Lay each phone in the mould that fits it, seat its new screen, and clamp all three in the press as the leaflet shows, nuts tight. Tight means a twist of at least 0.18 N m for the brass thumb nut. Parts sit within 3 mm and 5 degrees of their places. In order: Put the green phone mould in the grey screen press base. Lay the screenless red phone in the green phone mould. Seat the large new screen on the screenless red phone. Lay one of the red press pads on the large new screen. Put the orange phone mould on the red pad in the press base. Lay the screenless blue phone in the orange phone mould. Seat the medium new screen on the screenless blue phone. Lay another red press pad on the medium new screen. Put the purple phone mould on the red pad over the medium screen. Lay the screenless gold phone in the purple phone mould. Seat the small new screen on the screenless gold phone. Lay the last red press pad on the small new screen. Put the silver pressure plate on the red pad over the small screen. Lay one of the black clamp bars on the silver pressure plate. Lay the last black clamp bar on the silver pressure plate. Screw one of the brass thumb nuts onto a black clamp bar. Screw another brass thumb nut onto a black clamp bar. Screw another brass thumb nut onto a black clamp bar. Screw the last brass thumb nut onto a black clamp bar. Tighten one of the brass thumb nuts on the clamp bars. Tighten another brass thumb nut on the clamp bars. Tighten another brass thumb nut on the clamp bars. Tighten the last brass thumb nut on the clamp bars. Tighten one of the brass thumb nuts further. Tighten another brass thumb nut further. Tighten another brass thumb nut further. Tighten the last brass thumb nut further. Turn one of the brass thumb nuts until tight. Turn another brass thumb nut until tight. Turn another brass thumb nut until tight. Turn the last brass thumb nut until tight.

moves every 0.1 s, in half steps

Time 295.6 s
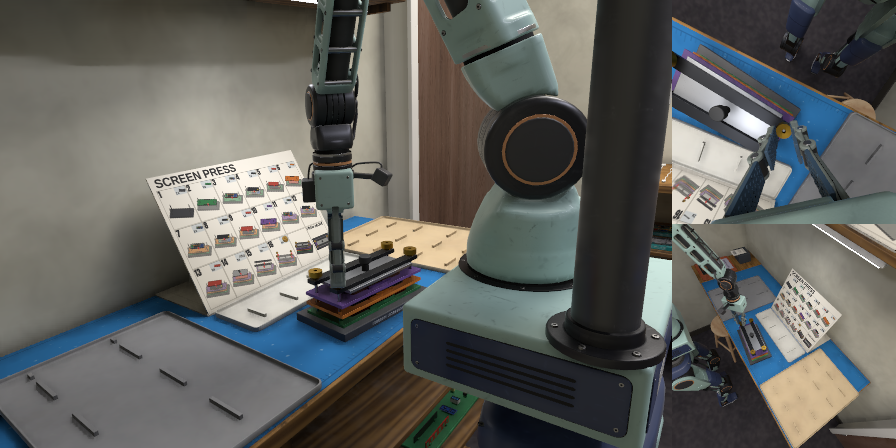C516 R496579448501600500493500400023e519438399

R504500500499622498500e466514472
R504500500499624498500
R504500500499622498500
R504500498499622498500e459522467
R504500498499624498500
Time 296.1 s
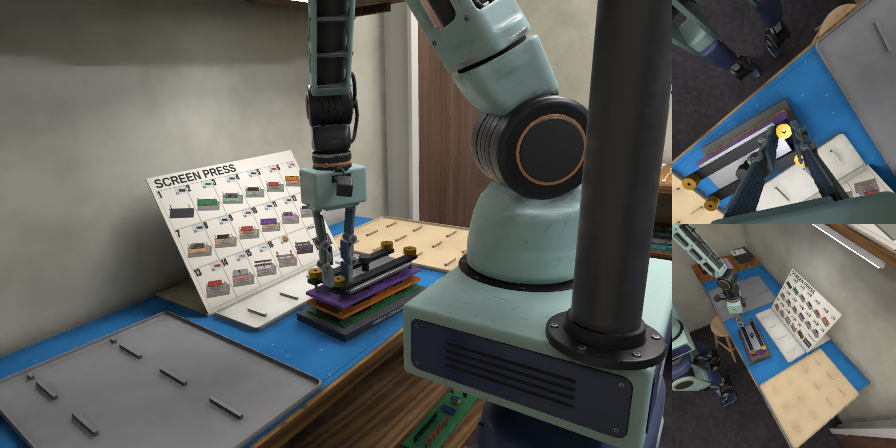C516 R498579449500600499412500453023e510441392

R504500498500622500500e454528462
R504500498500622500500
R504500498499624498500
R504502498499624498500e449542461
R504502498499620498500
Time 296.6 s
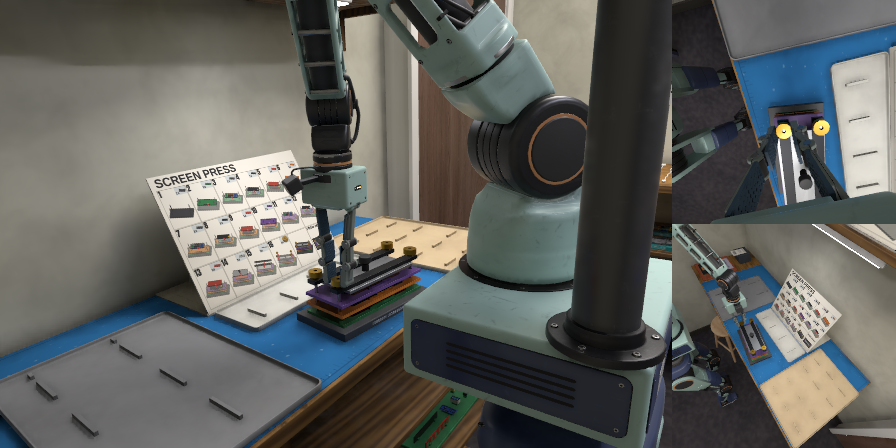C516 R500579449498600499420499560023e498449382

R504502498499622498500
R504502498499622498500e451552464
R502502499499622498500
R502502499499622498500
R502502499499620498500e460552473
